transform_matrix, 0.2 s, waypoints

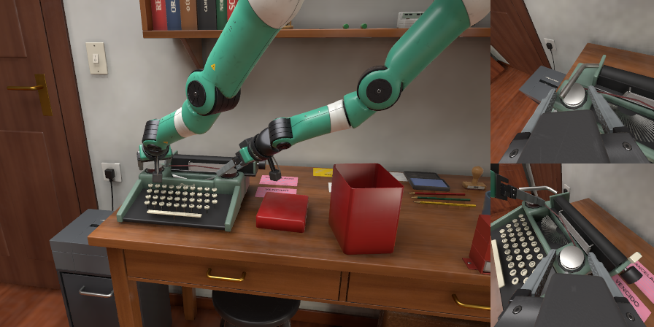R 418 176 109, 73 31 -61, 39 -92 0, 64. L 538 379 109, 80 -1 -60, -2 -100 0, 64. Base. Camera -509 477 497, 87 -33 -36, -36 -93 -1
right matrix: 0.556 0.394 0.731 0.418 0.240 -0.919 0.313 0.176 0.796 0.002 -0.606 0.109; gripper: 0.064
left matrix: 0.604 -0.021 0.797 0.538 -0.015 -1.000 -0.014 0.379 0.797 -0.004 -0.604 0.109; gripper: 0.064
base: 0.000 0.000 0.000

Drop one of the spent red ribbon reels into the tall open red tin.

right matrix: 0.557 0.394 0.731 0.418 0.240 -0.919 0.313 0.176 0.795 0.002 -0.606 0.110; gripper: 0.024
left matrix: 0.605 -0.021 0.796 0.538 -0.015 -1.000 -0.015 0.379 0.796 -0.003 -0.605 0.109; gripper: 0.024
